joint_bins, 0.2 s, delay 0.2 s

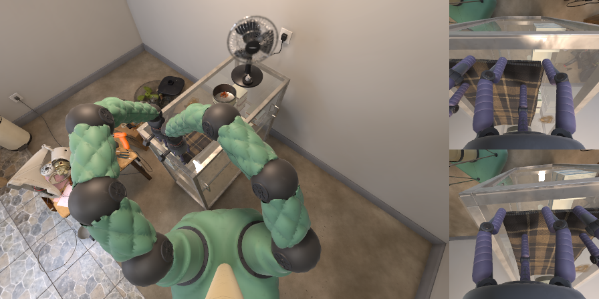R joints -34 61 25 69 -26 40 74, 478 179 27, -1 0 -100, 30 95 0, 68. L joints 12 40 28 76 -34 37 -2, 568 261 27, 0 0 -100, 30 95 0, 68. Torso joints 442. Camera 41 -2 925, 45 -4 -89, -7 -100 0

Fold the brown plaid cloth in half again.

121 129 130 128 126 128 136 171 134 122 131 135 128 120 124 170 128
